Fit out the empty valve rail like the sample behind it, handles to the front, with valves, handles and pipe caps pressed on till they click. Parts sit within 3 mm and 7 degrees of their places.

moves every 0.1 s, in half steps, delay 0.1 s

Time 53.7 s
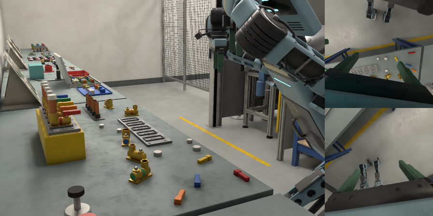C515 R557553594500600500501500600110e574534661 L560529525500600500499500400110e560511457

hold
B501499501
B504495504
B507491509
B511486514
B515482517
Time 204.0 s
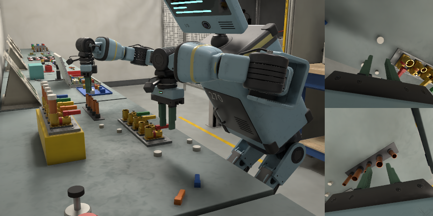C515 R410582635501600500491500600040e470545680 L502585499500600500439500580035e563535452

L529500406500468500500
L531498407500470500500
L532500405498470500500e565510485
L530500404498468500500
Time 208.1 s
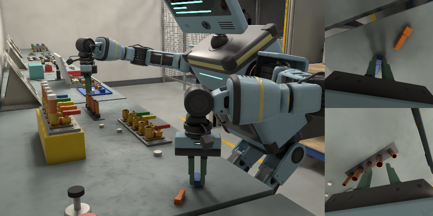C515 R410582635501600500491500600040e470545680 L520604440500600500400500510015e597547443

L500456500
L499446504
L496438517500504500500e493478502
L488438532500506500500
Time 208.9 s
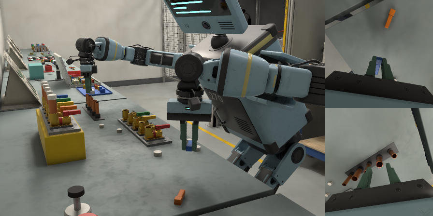C515 R410582635501600500491500600040e470545680 L516585453500600499402500518015e592541444

L464500596500522500500
L466498597501520502500
L464500596502520500500
L465502594500522500500
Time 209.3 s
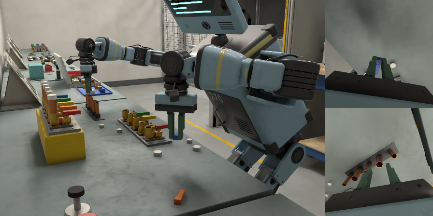C515 R410582635501600500491500600040e470545680 L507585476500600499406500534015e580538446

L463502594500522500500e430482524
L465500594502520500500
L465498594502520500500
L466500597502520500500
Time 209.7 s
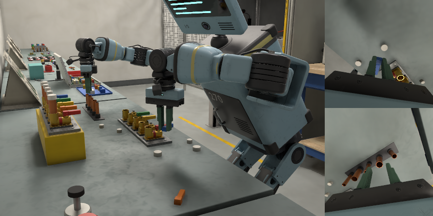C515 R410582635501600500491500600040e470546680 L499585497500600500413500549015e564535451

L466504595500520500500
L466502595500520500500e428484550
L464500596500522500500
L464500596500522500500
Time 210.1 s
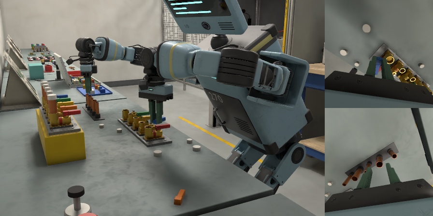C515 R410582635501600500491500600040e470546680 L493585515500600500420501560015e547532461

L466502597502520500500
L464500596501520502500
L464500596500520502500
L466500597500520500500
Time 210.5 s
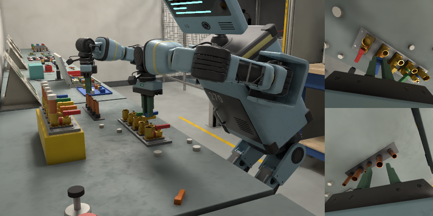C515 R410582635501600500491500600040e470545680 L484585539500600500432500574015e532531476

L465500594502520500500
L465500594502522500500
L465500594500522502500
L465498592500520502500
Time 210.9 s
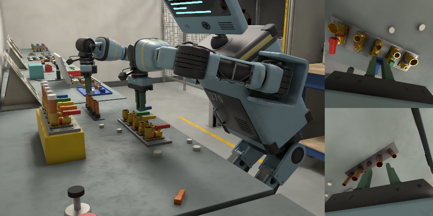C515 R410582635501600500491500600040e470545680 L476586560501600500445500584015e521532494

L468498587500518502500
L471500575502516500500
L481500551502512500500
L491500520
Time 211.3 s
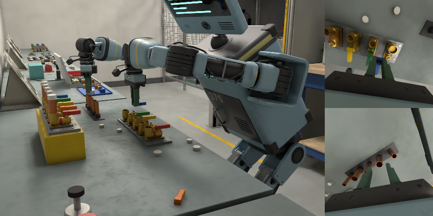C515 R410582635501600500491500600040e470545680 L470585578501600500457500590015e515533514

L498500501500500502500
hold
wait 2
L500502500
R500502500e500496500 Le502492500
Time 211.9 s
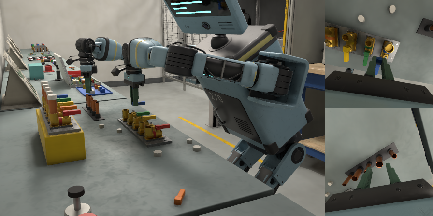C515 R410582635501600500491500600040e470545680 L469585579500600500457500590015e514534516

Re502492500 L500502500e502488500
Re503486503 Le502486499
R500502500e503482503 Le502484499
Re504480501 L500504500e502486500
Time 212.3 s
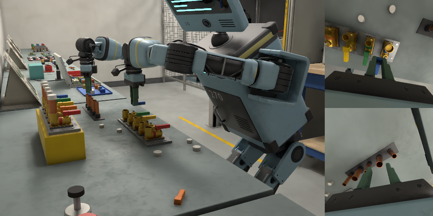C515 R410582635500600500491500600040e470544680 L469585579500600500457500590015e514531516

Re504476501 Le501482502
Re504476501 Le501482502
R500502500e504478501 L500500500e502484500
R500498500e502480499 Le502486500
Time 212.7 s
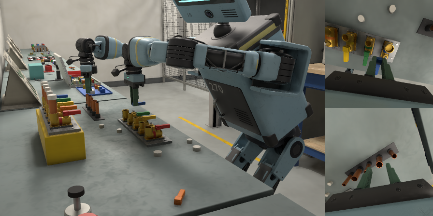C515 R410582635501600500491500600040e471539681 L469586579500600500457500590015e515527517

Re502484499 L500496500e502486500
R500498500
hold
R500500500
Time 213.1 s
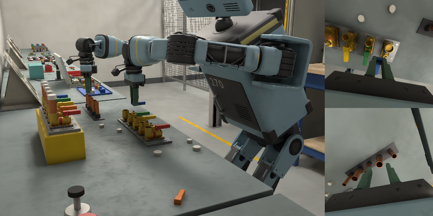C515 R410582635501600500491500600040e471535680 L469585579500600500457500590015e515525517

hold
hold
hold
hold
Le497524497
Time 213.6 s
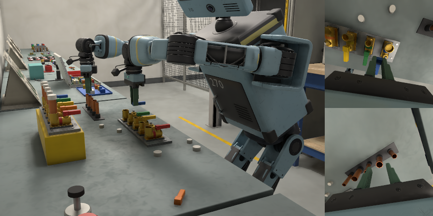C515 R410582635501600500491500600040e471536680 L469585579500600500457500590015e515525517

Le495542497
Le497546495
Le498542500
L498506508
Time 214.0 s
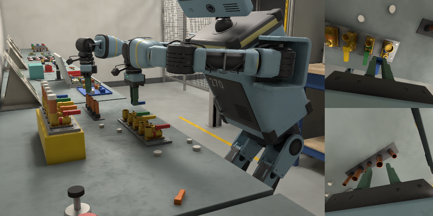C515 R410582635501600500491500600040e471536680 L469585579500600500457500590015e514532517

L494510517500502500500
L490514522
L490516524
L491518518
